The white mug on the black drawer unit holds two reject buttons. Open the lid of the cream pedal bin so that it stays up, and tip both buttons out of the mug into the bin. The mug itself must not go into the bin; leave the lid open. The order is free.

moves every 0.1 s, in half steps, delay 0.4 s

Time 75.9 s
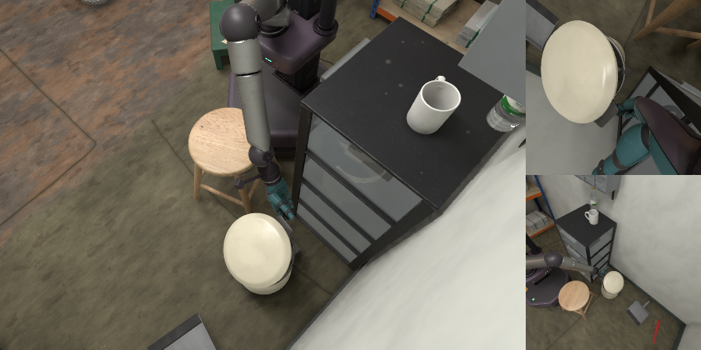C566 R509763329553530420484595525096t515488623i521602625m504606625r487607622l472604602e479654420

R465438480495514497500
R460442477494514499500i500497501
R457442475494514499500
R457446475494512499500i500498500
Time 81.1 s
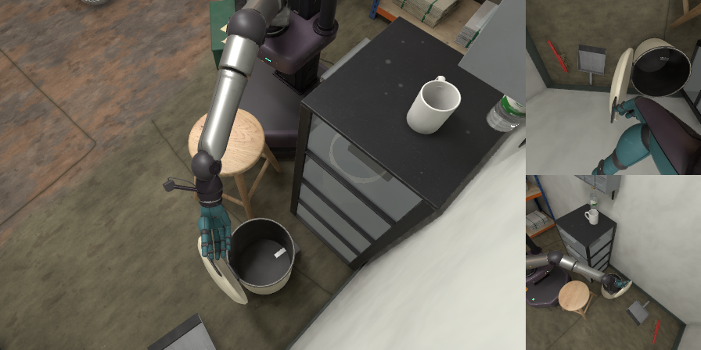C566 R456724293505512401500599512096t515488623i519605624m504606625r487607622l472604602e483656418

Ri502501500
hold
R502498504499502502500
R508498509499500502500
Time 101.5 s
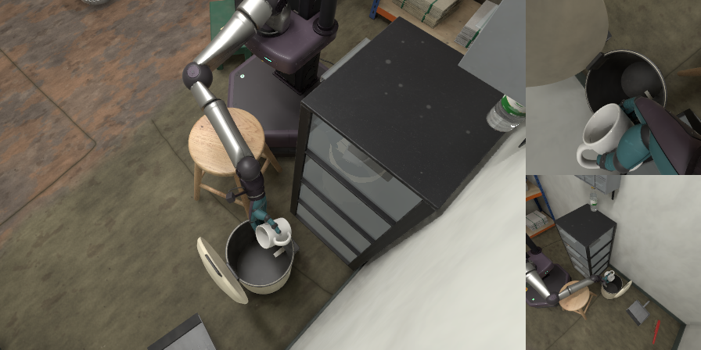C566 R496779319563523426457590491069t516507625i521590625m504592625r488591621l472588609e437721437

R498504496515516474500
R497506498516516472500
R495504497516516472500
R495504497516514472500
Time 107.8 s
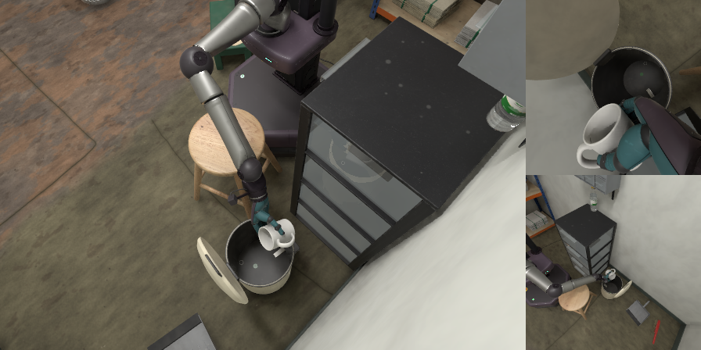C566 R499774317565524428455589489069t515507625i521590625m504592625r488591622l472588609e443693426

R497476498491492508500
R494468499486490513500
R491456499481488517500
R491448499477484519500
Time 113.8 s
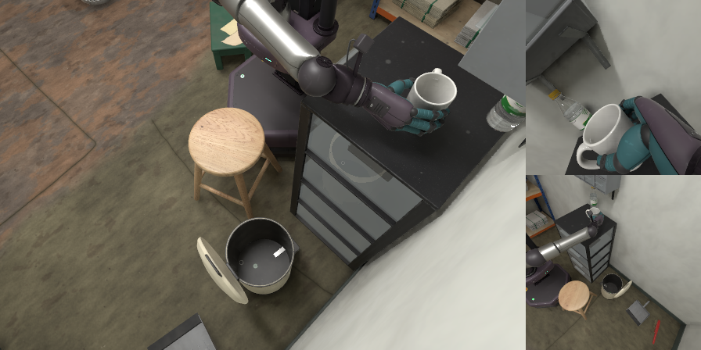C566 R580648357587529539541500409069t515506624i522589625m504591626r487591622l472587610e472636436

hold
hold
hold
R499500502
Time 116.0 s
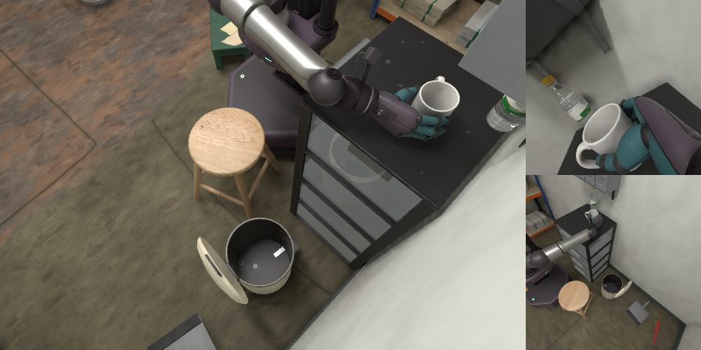C566 R585656359587529540542499409069t516506624i521590625m504591626r487591622l472589609e472640432

hold
R500498504t500522498i500488500m500494499r501497500
Rt500504500i500498500m500499500r500499500
Rt500498500i500502500m500502500r500502500l500502499
Rt501497500i500504500m500504500r500504500l500504499
Rt501490500i500507500m500508500r500508500l500507497
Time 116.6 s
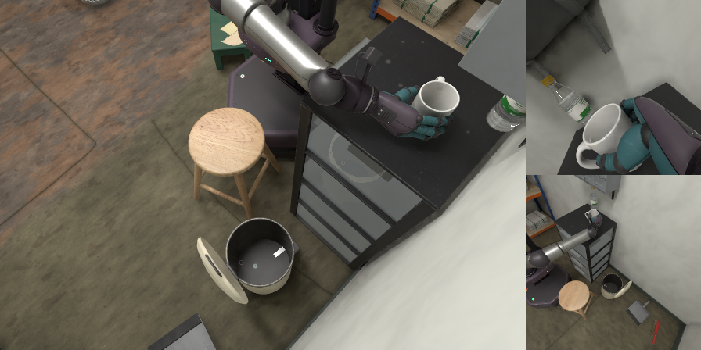C566 R585656359587529540542500409069t516506624i521590625m504591626r487591622l472589609e472640432

Rt500481498i500511500m500513500r500514500l500512495
Rt499486498r500511500l499511495
Rt499494499i500506499
Rl500503498
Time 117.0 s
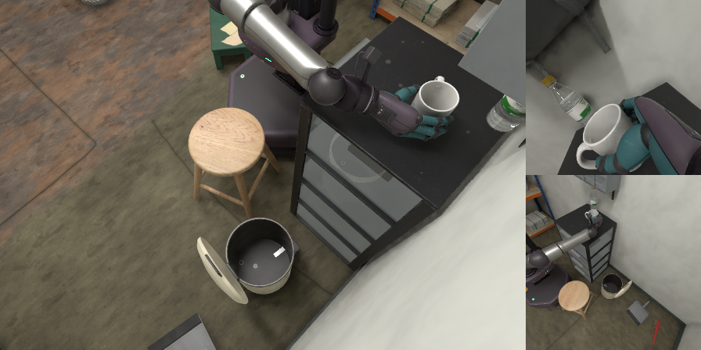C566 R585656359587529540542500409075t516503624i521593625m504594625r487593622l472591609e472640432

hold
hold
hold
hold
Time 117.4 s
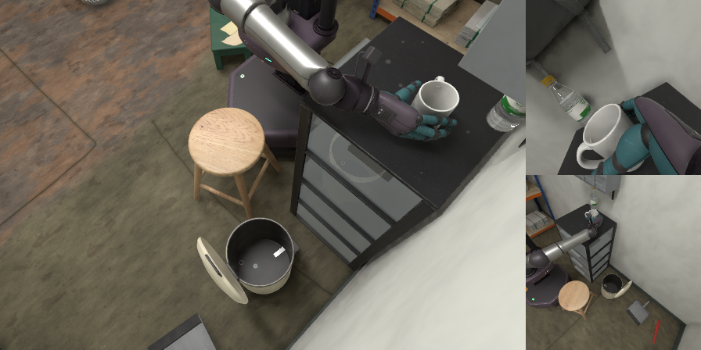C566 R585656359587529540542500409096t515487623i521604625m504606625r487606622l472604603e472639432

hold
R492496498
R483492493
R469488486
R455482481
R441478475
R430474469
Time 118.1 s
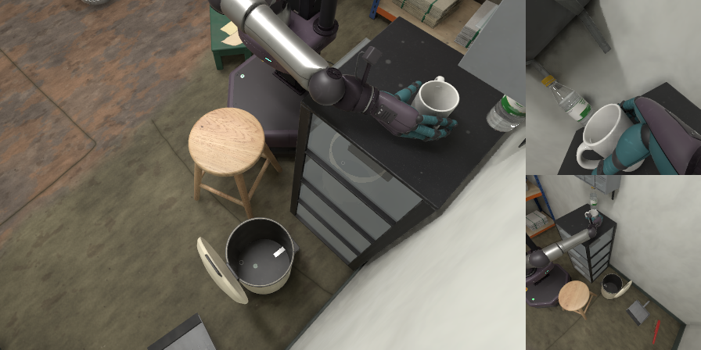C566 R585656359587529540542500409096t515487623i521606624m504606625r487606622l473601604e472640432

R424472468
R422472467
R421470468
R421468473
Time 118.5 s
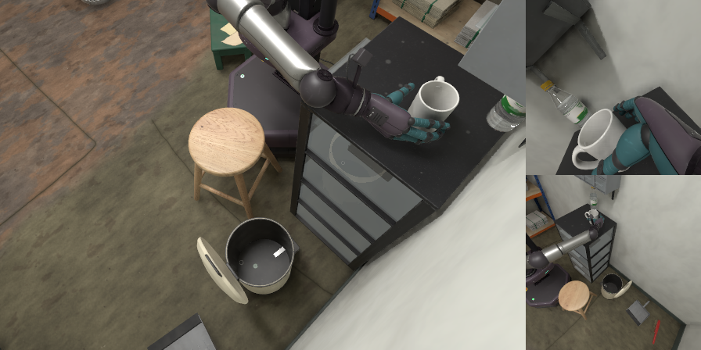C566 R579654356587529540542500409096t515487623i521606624m504606625r487606622l473601604e470640433

R420466475
R419464476
R425464478
R434468483
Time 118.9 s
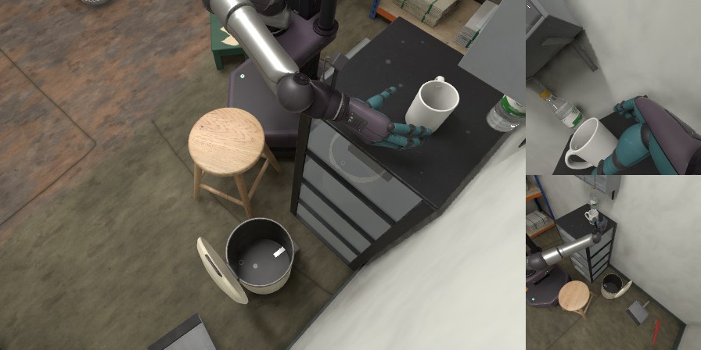C566 R567650350587529540542500409096t515487623i521606624m504606625r487606622l473601604e468641433

R451474488
R465484493
R481490496
R491494499
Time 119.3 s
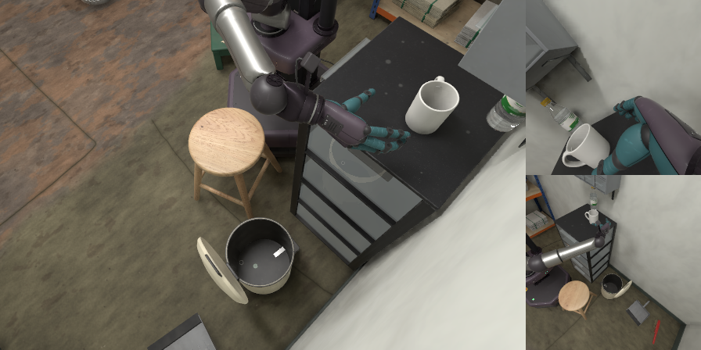C566 R554644346587529540542500409096t515487623i521606624m504606625r487606622l473601604e466642433

hold
hold
hold
hold
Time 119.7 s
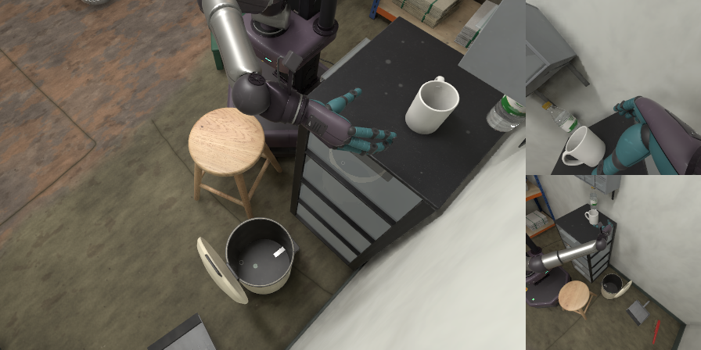C566 R547641344587529540542500409096t515487623i521606624m504606625r487606622l473601604e466643432

hold
R500498504
hold
hold
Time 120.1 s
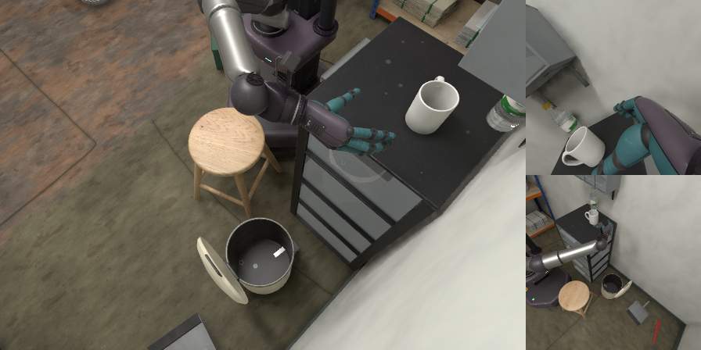C566 R547641343587529540542500409096t515487623i521606624m504606625r487606622l473601604e466643432

hold
hold
hold
hold
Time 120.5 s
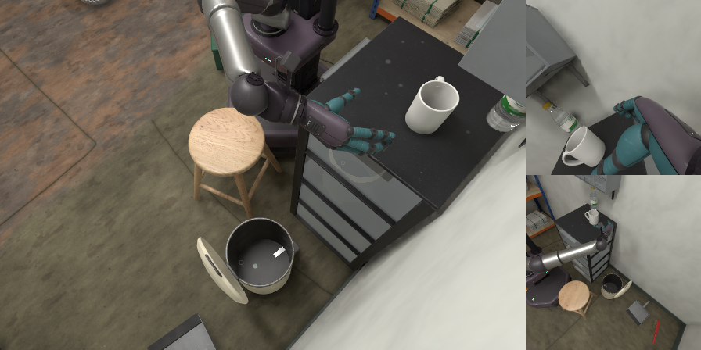C566 R546641344587529540542500409096t515487623i521606624m504606625r487606622l473601604e466643432

done
